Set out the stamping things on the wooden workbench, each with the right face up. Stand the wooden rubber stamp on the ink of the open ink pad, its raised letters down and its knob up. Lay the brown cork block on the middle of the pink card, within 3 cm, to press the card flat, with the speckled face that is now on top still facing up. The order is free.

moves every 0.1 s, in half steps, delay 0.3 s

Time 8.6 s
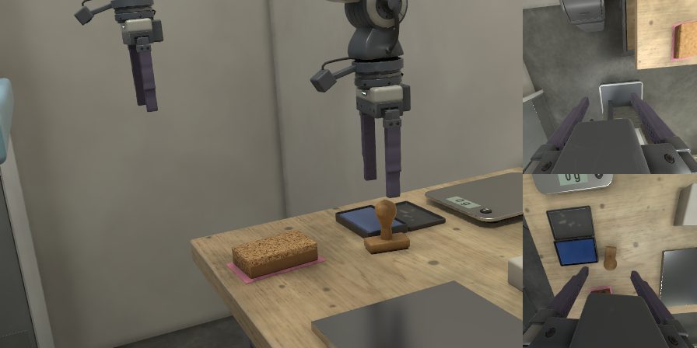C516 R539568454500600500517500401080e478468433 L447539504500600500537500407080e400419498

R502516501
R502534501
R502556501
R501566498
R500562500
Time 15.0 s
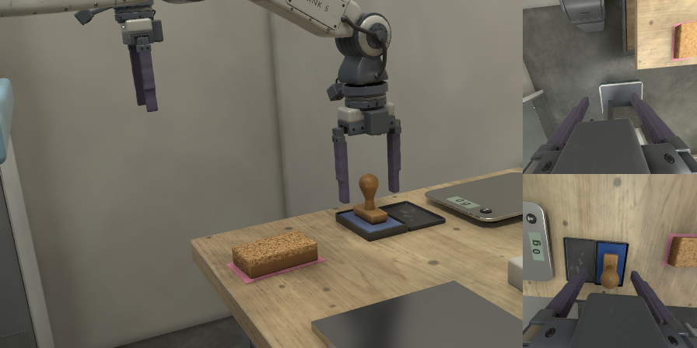C516 R538578477500600500407500464080e478486446 L447539504500600500537500407080e400419498

R444394472
R432412466
R436436468
R454462475
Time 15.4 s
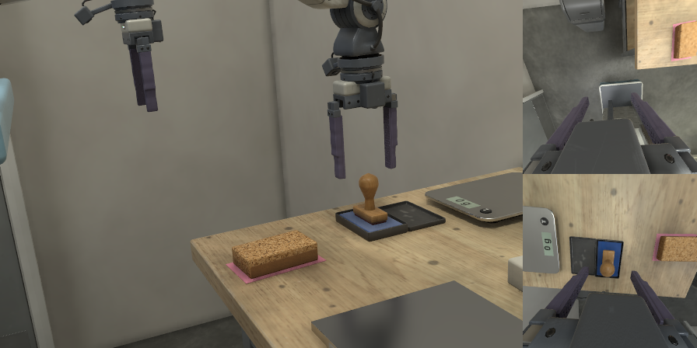C516 R536566476500600500407501464080e475474445 L447539505500600500537500407080e400419498

R475482487
hold
hold
hold
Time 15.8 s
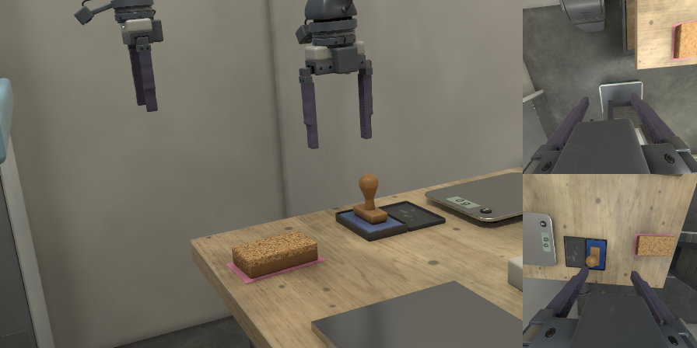C516 R525553471501600500407501464080e468455441 L447539504500600500537500407080e400419498

hold
hold
hold
hold
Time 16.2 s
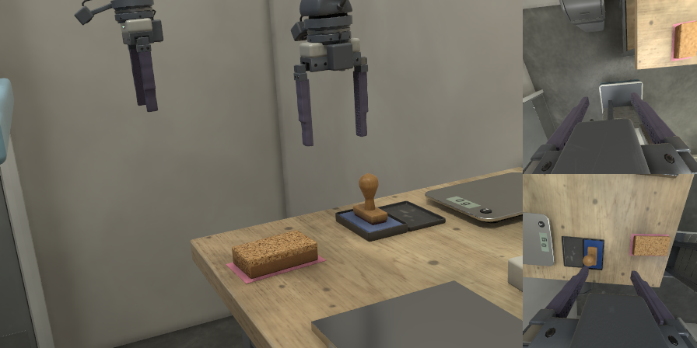C516 R524553470500600500407500464080e467453440 L447539504500600500537500407080e400419498

hold
hold
hold
hold
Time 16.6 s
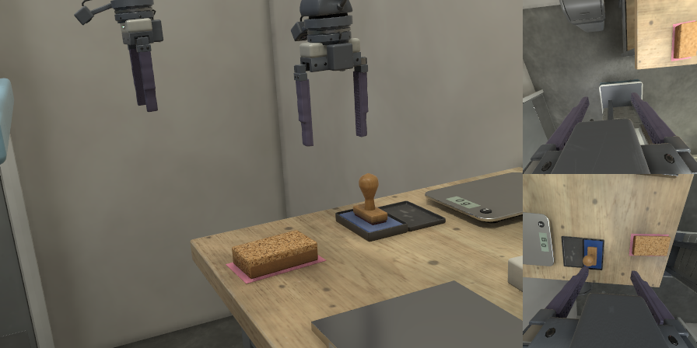C516 R524553470500600500407500464080e467453440 L447539504500600500537500407080e400419498

hold
hold
hold
hold
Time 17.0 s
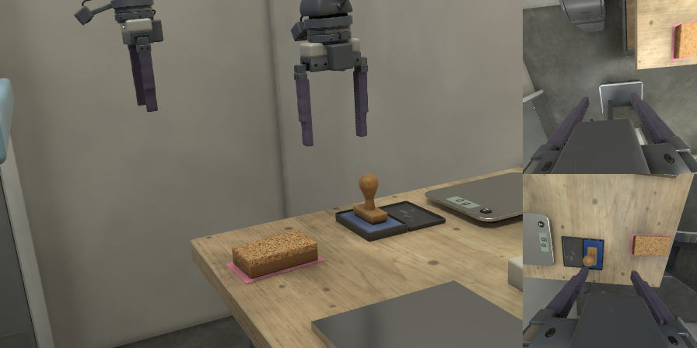C516 R524553470500600500407500464080e467453440 L447539504500600500537500407080e400419498

done
